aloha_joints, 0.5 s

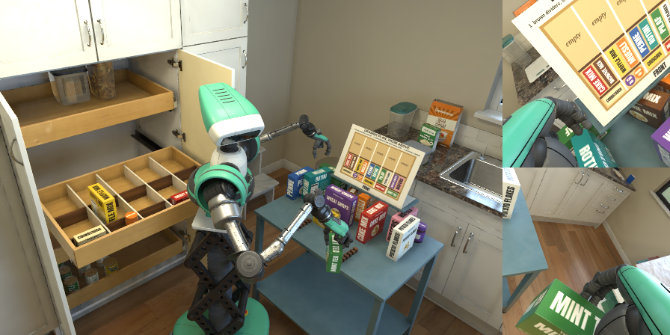R joints 42 51 -32 125 43 -94 46, 462 -203 1123, 0 -1 -100, 100 0 0, 43, tips 15 18 124, 23 76 125, 6 76 125, -10 43 56, -22 42 51. L joints -9 57 35 114 47 -86 38, 413 514 1122, 9 -10 -99, -81 -59 -1, 62, tips 15 -8 124, 24 -85 125, 6 -85 125, -10 -40 66, -22 -39 60. Torso joints 380. Base. Camera 270 -1449 2153, -10 86 -50, 99 14 4
[-0.160, 0.989, 0.603, 1.984, 0.820, -1.508, 0.662, 0.64, 0.015, -0.008, 0.124, 0.024, -0.085, 0.125, 0.006, -0.085, 0.125, -0.010, -0.040, 0.066, -0.022, -0.039, 0.060, 0.733, 0.890, -0.564, 2.176, 0.758, -1.639, 0.800, 0.45, 0.015, 0.018, 0.124, 0.023, 0.076, 0.125, 0.006, 0.076, 0.125, -0.010, 0.043, 0.056, -0.022, 0.042, 0.051, 0.380, 0.000, 0.000, 0.000]

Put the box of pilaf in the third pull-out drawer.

[-0.035, 1.072, 0.434, 1.580, 0.762, -1.294, 0.653, 0.64, 0.015, -0.008, 0.124, 0.024, -0.085, 0.125, 0.006, -0.085, 0.125, -0.010, -0.040, 0.066, -0.021, -0.039, 0.060, 0.734, 0.890, -0.565, 2.175, 0.757, -1.640, 0.799, 0.29, 0.019, 0.060, 0.109, 0.022, 0.053, 0.119, 0.005, 0.055, 0.118, -0.011, 0.043, 0.056, -0.022, 0.042, 0.051, 0.380, 0.000, 0.000, 0.000]
